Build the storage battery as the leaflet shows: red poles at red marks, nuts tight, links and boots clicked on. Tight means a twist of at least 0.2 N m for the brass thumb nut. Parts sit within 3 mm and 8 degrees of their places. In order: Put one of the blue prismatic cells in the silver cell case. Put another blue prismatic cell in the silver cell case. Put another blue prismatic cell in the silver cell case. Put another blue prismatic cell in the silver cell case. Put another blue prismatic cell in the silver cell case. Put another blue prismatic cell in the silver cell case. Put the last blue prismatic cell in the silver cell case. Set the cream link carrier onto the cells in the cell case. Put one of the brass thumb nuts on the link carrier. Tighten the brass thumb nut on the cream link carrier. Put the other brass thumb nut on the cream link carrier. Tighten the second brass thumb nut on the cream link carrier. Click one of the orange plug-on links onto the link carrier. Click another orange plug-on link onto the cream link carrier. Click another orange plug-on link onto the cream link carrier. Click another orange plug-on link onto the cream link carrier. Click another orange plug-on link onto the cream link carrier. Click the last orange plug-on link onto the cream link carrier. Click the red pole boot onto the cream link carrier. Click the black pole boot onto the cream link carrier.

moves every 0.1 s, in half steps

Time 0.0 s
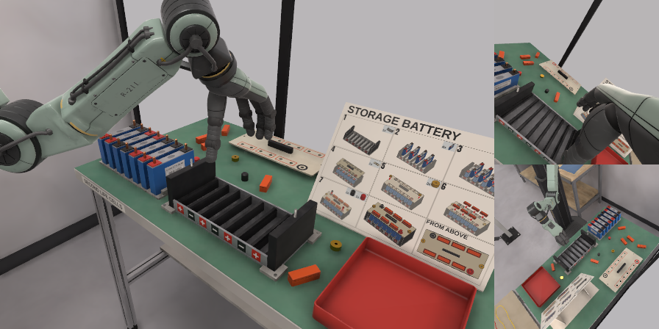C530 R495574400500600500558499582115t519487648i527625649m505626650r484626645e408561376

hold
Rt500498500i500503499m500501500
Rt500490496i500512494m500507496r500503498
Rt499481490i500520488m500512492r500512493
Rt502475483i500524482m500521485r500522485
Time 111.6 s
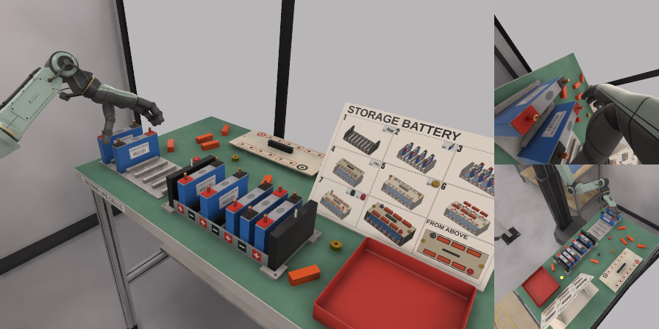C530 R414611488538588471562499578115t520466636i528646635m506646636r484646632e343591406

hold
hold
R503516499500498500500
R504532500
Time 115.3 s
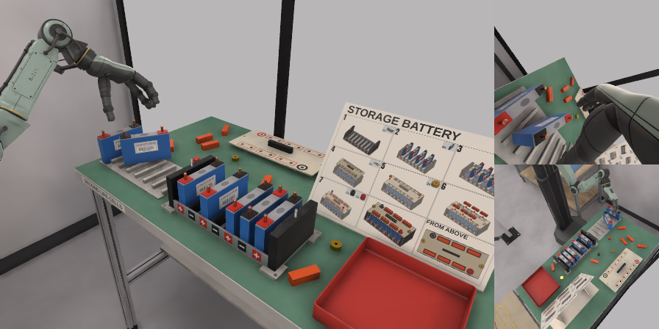C530 R414590489537588472562499579115t520489648i527626649m506626650r484628645e348588415

R502474501
R500484500
hold
R500498500
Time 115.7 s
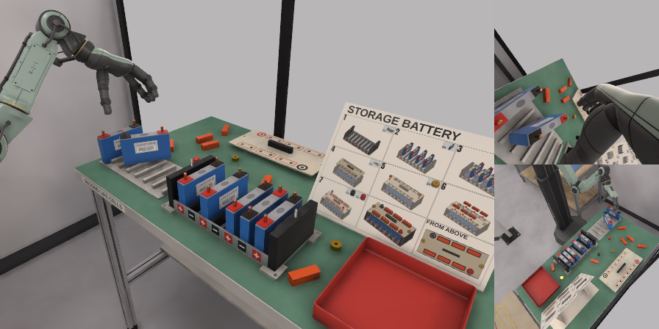C530 R415586489537588471562499578115t520486647i527627648m506626649r484628645e349587417

hold
hold
R504512500500508500500t500499499i500501499m500503499r500502499
R510528502500520500500
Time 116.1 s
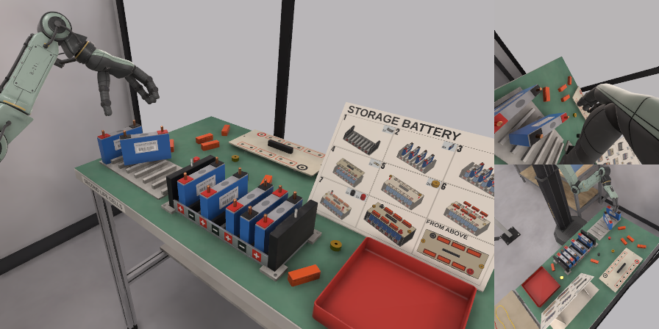C530 R415588488536588469566499575115t520485646i527627648m506628649r484629644e349586418

R515546505501532498500t500495498i500505497m500505497r500505497
R521558507499540497500t500498499i500503499m500502499r500502499
R523564508498542499500t500495497i500505497m500504497r500504498
R521564507498542499500t500499499i500501499m500501499r500501500
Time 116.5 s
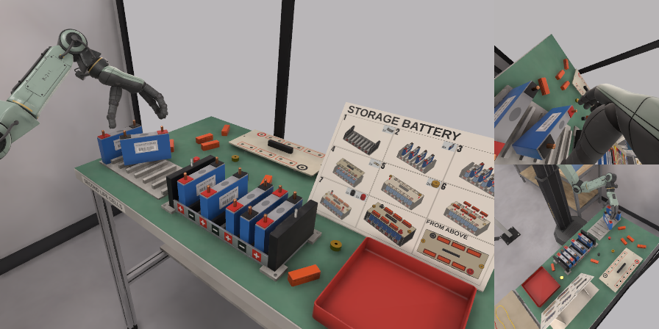C530 R419601489525588459586500552115t520481644i527632646m506632646r484633642e349585421

R515550505499534497500t500495497i500504497m500504497r500504497
R510534502501522498500t500493497i500507496m500507496r500506495
R504516500501510498500t501490494i500510493m500510493r500508494
Rt499490494i500510492m500510492r500509493
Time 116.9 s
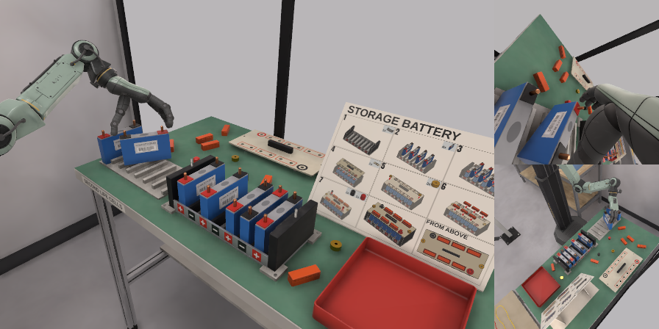C530 R421607489520587455592499538115t520472639i527640640m506641640r484640636e351583425

Rt498493496r500507495
Rt499496497
R499502502
R501516503r500501499
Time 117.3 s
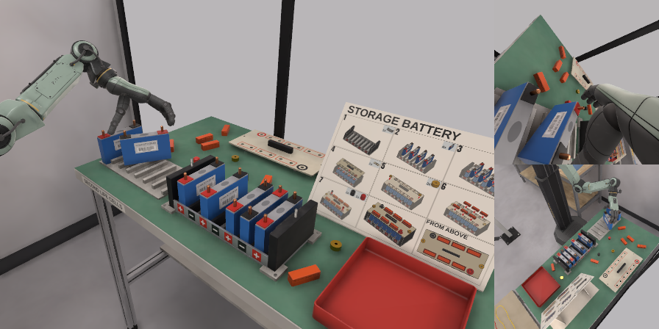C530 R421608490520587456592499539115t519466635i527645635m505646636r484646632e351583425

R502532501
R501538498
R500534500
R500520500
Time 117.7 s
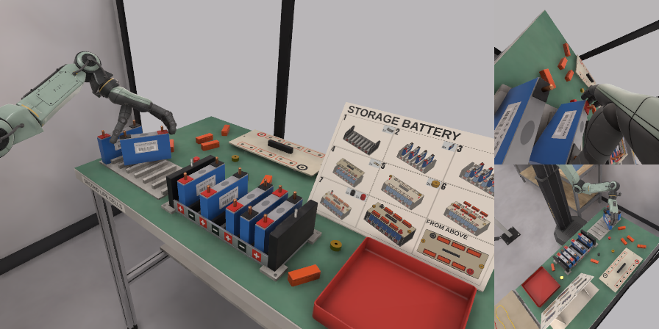C530 R421616490520587455592499539115t518466636i527645635m505646636r484646631e350584423

hold
Rt502500500
hold
Rt502501501i500499501m500499501r500499501
Rt501505502i500496504m500495504r500495504
Rt500501501i500492506m500492506r500492507
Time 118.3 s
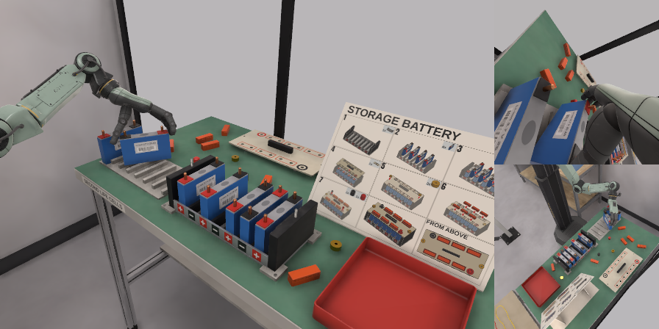C530 R421616490520587456592499539115t519468636i527644637m505644637r484645633e350584423

Rt500499499i500490507m500490507r500490508
Ri500496503m500490508r500489507
Rt500513506i500495502m500499499r500497502
Rt501527510i499488503m500497497
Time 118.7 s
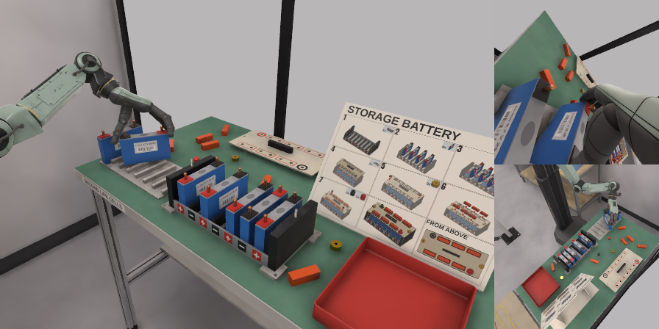C530 R422616490520587456592499539115t519469637i527638641m505638644r484633642e350584423

Rt502539512i499482505m500493498
Ri499480505m500491501r500501499
Rt502534508i499477508m500487504r500498501
R504500502500500500500i499476508
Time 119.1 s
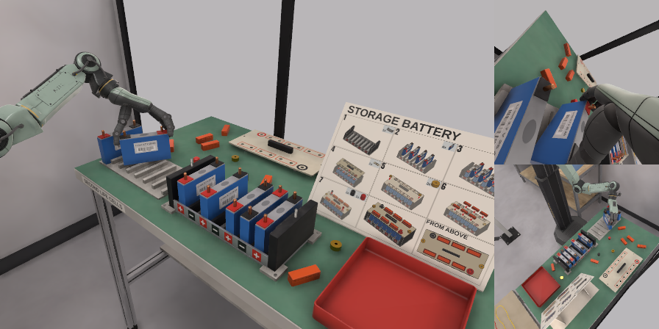C530 R421616490520587455592499539115t519477641i528639640m505639641r484635640e350584423

Rt502532507
hold
hold
hold
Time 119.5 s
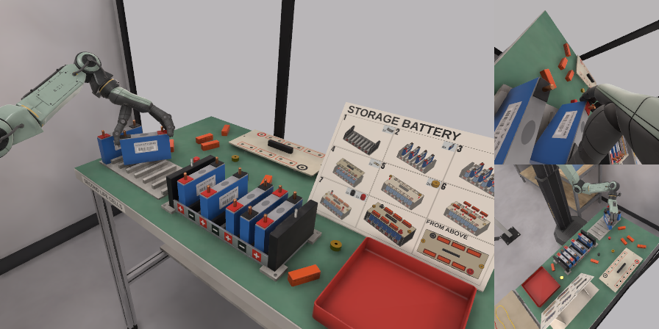C530 R421616490520587456592499539115t521478641i527639641m505638642r484633642e350584423

R500498500
R500494500t499531507
R502490501
R502486501
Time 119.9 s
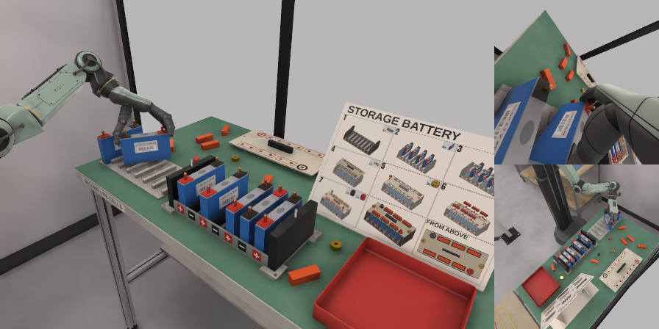C530 R421615490519587455592499539115t522477641i528639641m505638642r484633642e350584423

R500484500
R500486500t497531507m501487502
hold
R499490502
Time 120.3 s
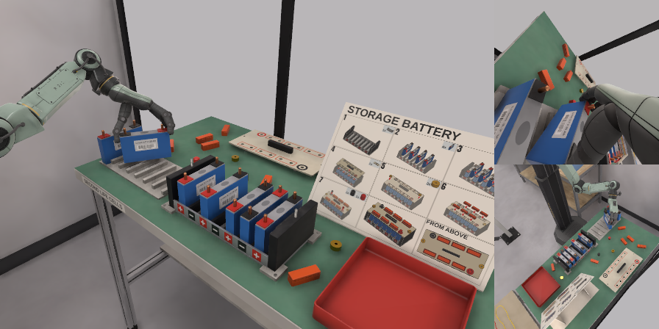C530 R422613490519587455592499539115t521477641i529639641m506638642r484633642e350583424

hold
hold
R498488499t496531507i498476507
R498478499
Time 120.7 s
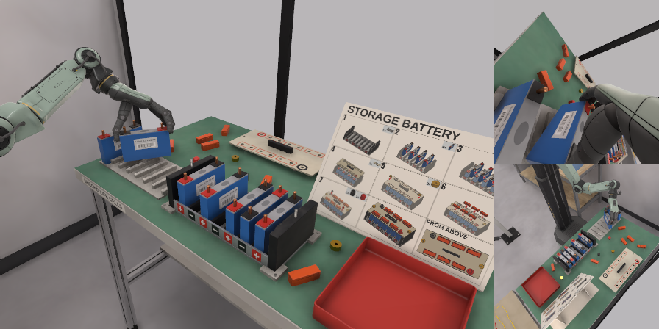C530 R422612490520587455592499539115t521477641i529639641m506638642r484633642e350583424

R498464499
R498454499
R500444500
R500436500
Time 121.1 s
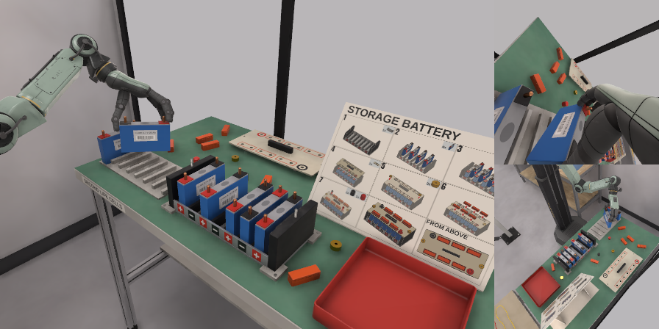C530 R422601490520587456592499539112t518495646i527619647m506632643r484633642e351582426

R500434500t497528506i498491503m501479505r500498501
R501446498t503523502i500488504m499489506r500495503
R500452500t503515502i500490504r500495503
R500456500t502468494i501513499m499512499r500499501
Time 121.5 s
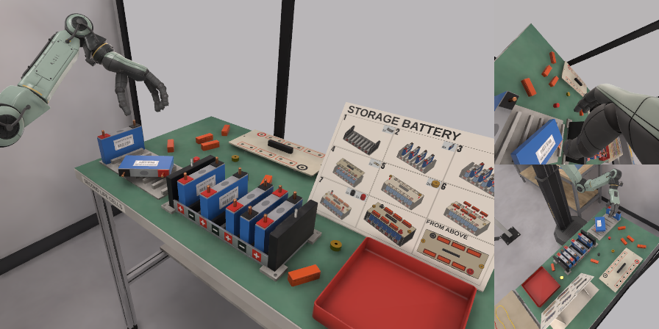C530 R422589490520588456592499539075t520519650i527608652m505619649r484629644e353579430

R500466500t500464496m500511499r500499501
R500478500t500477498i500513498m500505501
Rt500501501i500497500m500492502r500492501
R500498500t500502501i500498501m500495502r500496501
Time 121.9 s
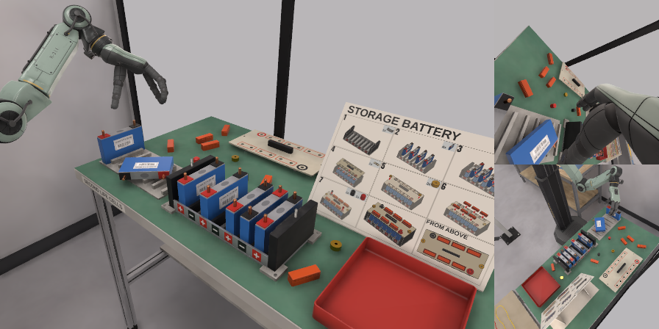C530 R422585490520587456592499539115t519488648i527623650m505626649r484626645e354577433

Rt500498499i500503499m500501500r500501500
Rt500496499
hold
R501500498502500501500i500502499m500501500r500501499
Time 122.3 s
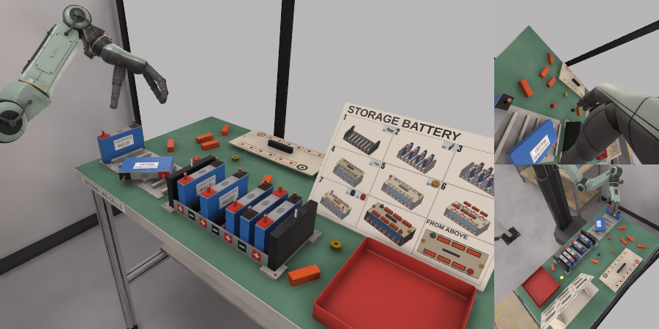C530 R422585490520587455592499539115t519486647i527625649m505626649r484627645e354577433

R502500490509502504500t500498499i500503498m500502499r500503499
R506500477519506507500t500499500i500502499r500502499
R511502457533512511500t500496497i500508496m500504497r500504498
R515506443545516516500t500500499i500505498m500501500r500500499
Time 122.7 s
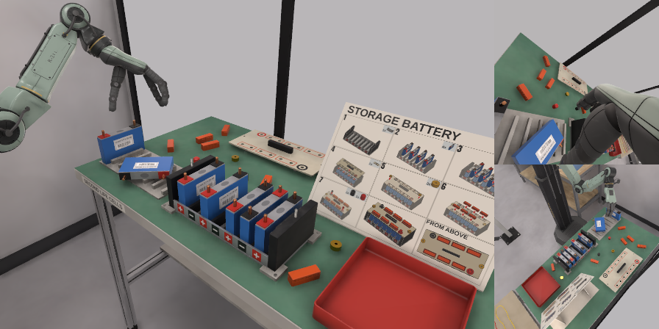C530 R422585485513594468594498534115t519484646i527624649m505629648r484630644e355581427

R516518437552518517500t500497498i500508496m500503499r500503498
R515530434555520514500t500498499i501508496m500501500r500501500
R514548436552518511500t500495498i501510495m500504498r500505498
R511562441549516509500t500499500i500504498m500500499r501500500
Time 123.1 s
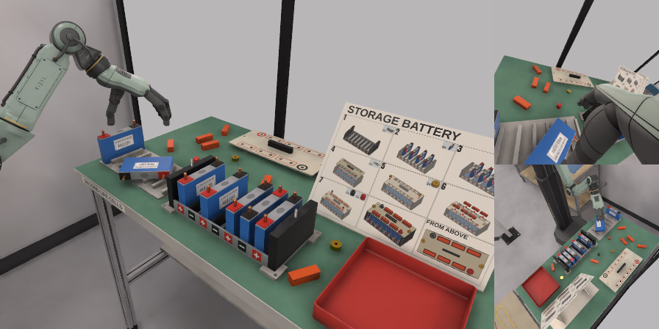C530 R426594471500599513598497519115t519480644i527629648m505633646r484633642e353590406

R506576452541514508500t500497498i500506496m500503498r500503498
R505586465531512505500t500501500m500499500r500499500
R504590477519508502500t500497498i500510494m500503498r500503498
R503584488512504499500t500494496i500511493m500506496r500506496
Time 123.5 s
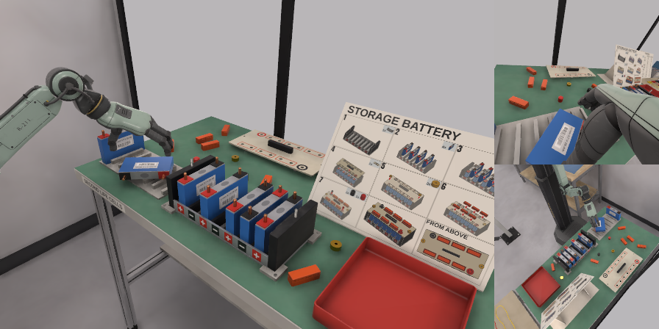C530 R426610465498595532599498511115t520480643i527630647m505633645r484634641e340595387

R502568495t500490494i500512491m500509493r500509494
R499546497t501489494i500505494m500510493r500508493
R498524499500500500500t499492496i500507494m500507495r500507494
R500508500t500496498i500505496
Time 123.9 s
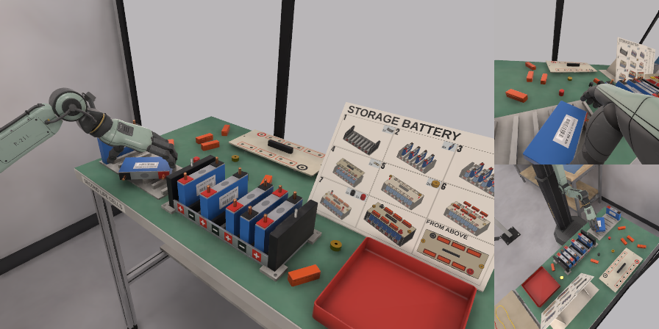C530 R426621465498594535599498511115t520467637i527641638m505645637r484644633e335595383

Rr500502499
hold
hold
R501510503503502499500
R501524507
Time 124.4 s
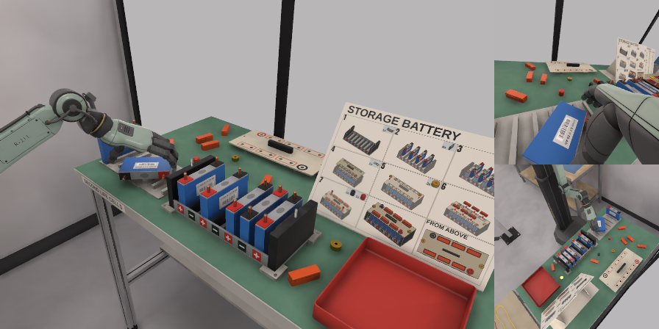C530 R427622465499593536599497510115t520466636i527645636m505646636r484646632e335595383

R500532509502500501500
R501534512504500500500
R501532512
R499526511
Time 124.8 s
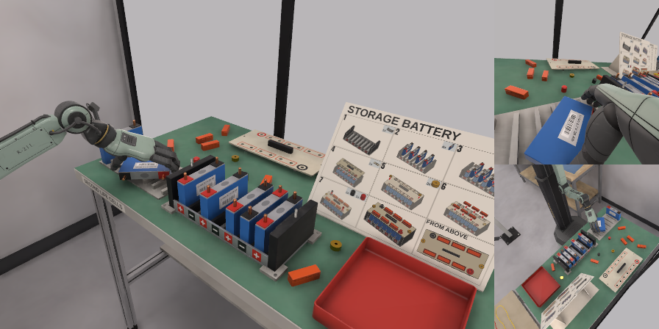C530 R427629467499593538599497510115t520466636i527645636m505646636r484646632e334595382

R499516506
hold
hold
Ri500498501m500499501r500498501
Ri500495504m500495504r500495504
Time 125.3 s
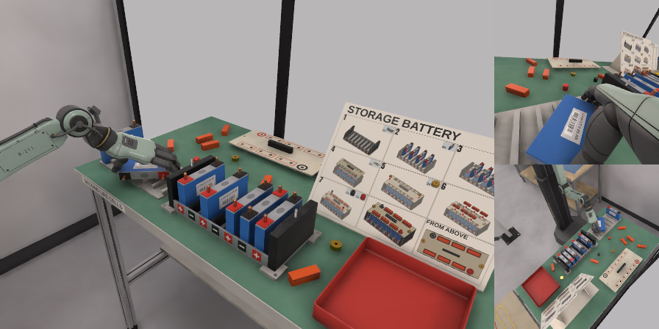C530 R427631468499593538599497510115t520466636i527645636m505646636r484646632e334595382

Ri500492507m500492507r500492506
Ri500490508m500490508r500490507
Ri500489507m500489507r500489507
Ri500499500m500493504r500490507
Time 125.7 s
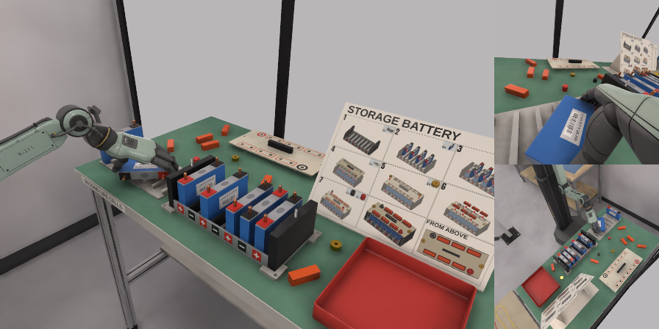C530 R427631468500593538599496509115t520466636i527638643m505637645r484635640e334595382

R496504500499500502500m500491504r500502499
Rm500491504
Rt499503502i500494503m500494501r500496501
Rt499506502i500492503m500493500r500498501
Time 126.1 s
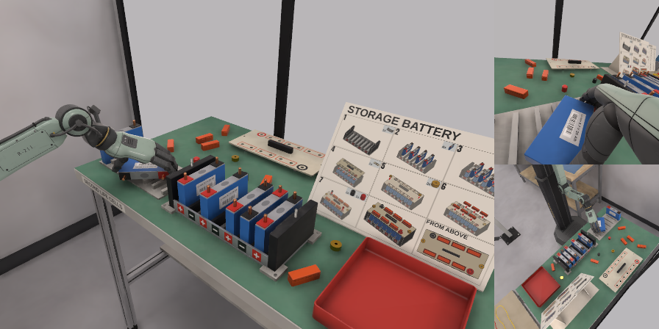C530 R427630468500593538600496509115t520466636i527637642m505637647r484635640e334595382

Rt499505502i500493503
Rt499505502i500493503m500493501r500497501
Ri500491504m500492502
Ri500490504m500491502
Rt498503501i500489504
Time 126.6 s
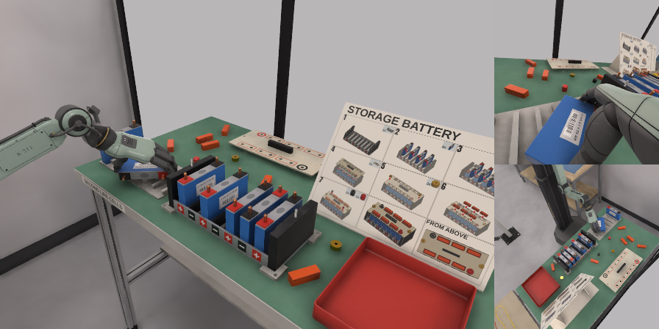C530 R427631468500593538599496509115t521472639i527637642m505636645r484635641e334595382

hold
R499502502t498504502i500488505m500489503r501495501
R499498502
R499494502t498505502i500486505
R499490502
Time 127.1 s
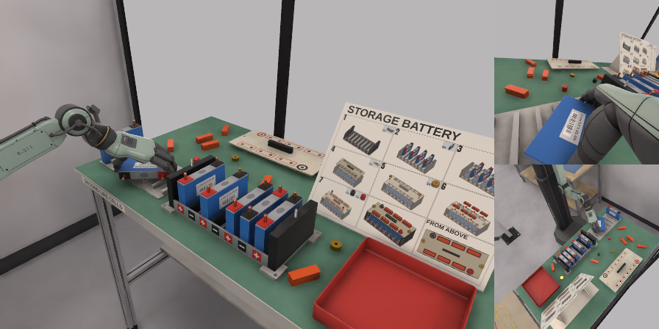C530 R427630468500593538600496509115t521473640i527637643m505635646r484635640e334595382

R499484502t497506502i500485505m500488502
R500482500
R500486500t497507502i499485505m500487502
Rt498508502i499485505
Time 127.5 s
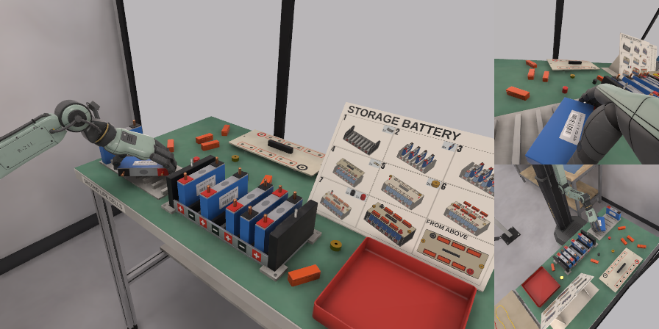C530 R427628468499593537600497509115t520473640i528636643m505635646r484635640e335595383

hold
Rt498509503i499484505m501486502
R500494500498500499500t498509503i499483506m501485503r501494502
R500488504487500499500
R499480511474500499500t498511504i499482506m501484503
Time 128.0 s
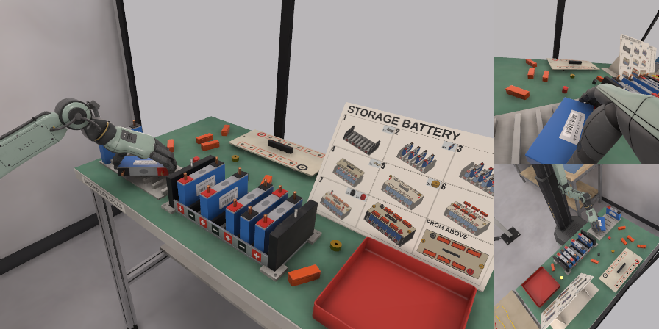C530 R427627469500594533599497510115t521473640i528636643m505635647r484635640e336595384

R500474513468500498500
R500476515469498497500t497513504i499481505r501494502
R497480516469498497500
R497482516468500498500
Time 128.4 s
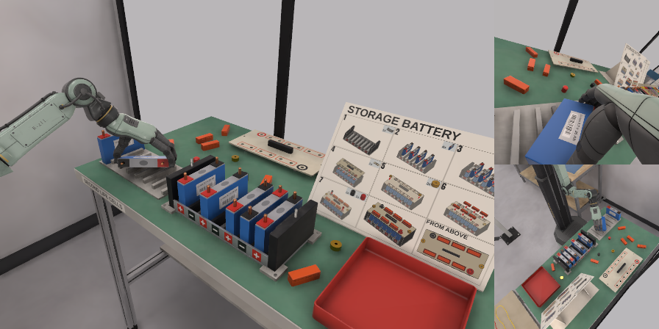C530 R427624470502599513599497511115t521473640i528635644m505635647r484635640e343594394

R499482517468500498500
R498482519468498498500
R498484519468498498500t496513504i498482506m502484502r501493502
R497486521469500497500
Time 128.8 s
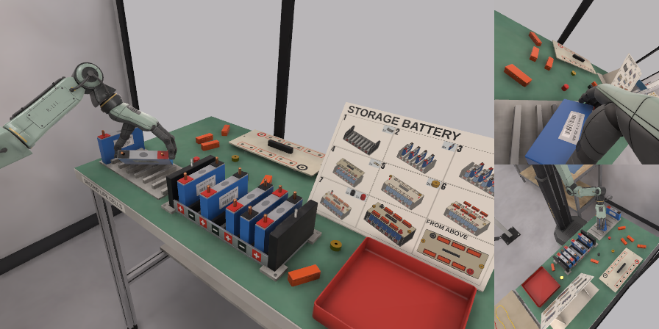C530 R427621474503599485599498512115t521473640i528635644m505635647r484635641e349590406

R497488521469500497500
R497490521468498498500t495512504m502483502
R497490521468498498500
R497492521469500497500
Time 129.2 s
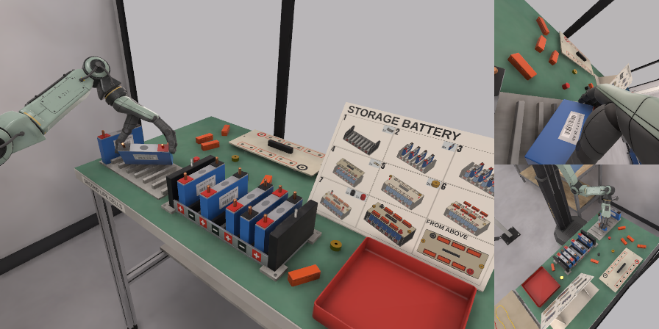C530 R426619477506592461599499512115t522473640i528634644m505634647r484634641e353585419

R497494521469500497500t494512504i498483505
R497492521469498497500
R499486513479496497500
R501480503491494496500
